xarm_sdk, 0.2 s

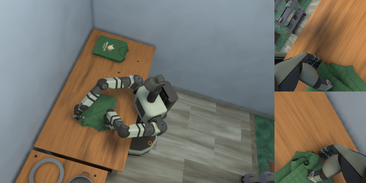R 586 -179 38, -41 23 -88, 76 -44 -47, 61, tips 12 2 105, 18 76 105, 3 76 106, -11 77 103. L 398 -23 28, 32 -33 -89, 60 -65 46, 61, tips 13 -2 105, 18 -75 106, 3 -76 105, -10 -77 102. Base. Camera 615 451 1693, -33 -37 -87, -90 42 16
right.set_servo_cartesian([586.2, -178.6, 37.8, -152.0, 0.5, 60.1])
right.set_gripper_position(646)
right.move_thumb(12.4, 2.5, 104.7)
right.move_index(17.8, 76.3, 105.3)
right.move_middle(3.1, 76.3, 105.6)
right.move_ring(-10.8, 76.7, 102.6)
left.set_servo_cartesian([398.5, -22.8, 28.1, 152.7, -0.6, 43.2])
left.set_gripper_position(642)
left.move_thumb(12.6, -2.3, 104.6)
left.move_index(17.7, -75.4, 105.6)
left.move_middle(3.0, -76.2, 104.9)
left.move_ring(-10.5, -76.7, 102.2)
base.move(0.0, 0.0, 0.0)

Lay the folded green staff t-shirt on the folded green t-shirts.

right.set_servo_cartesian([586.5, -179.3, 35.9, -152.0, 0.5, 60.1])
right.set_gripper_position(648)
right.move_thumb(12.5, 2.4, 104.7)
right.move_index(17.8, 76.5, 105.2)
right.move_middle(3.1, 76.5, 105.6)
right.move_ring(-10.8, 76.9, 102.5)
left.set_servo_cartesian([399.4, -22.9, 26.2, 152.3, -0.5, 43.1])
left.set_gripper_position(657)
left.move_thumb(12.7, -2.3, 104.7)
left.move_index(17.7, -79.3, 104.8)
left.move_middle(3.1, -76.4, 104.9)
left.move_ring(-10.5, -76.9, 102.2)
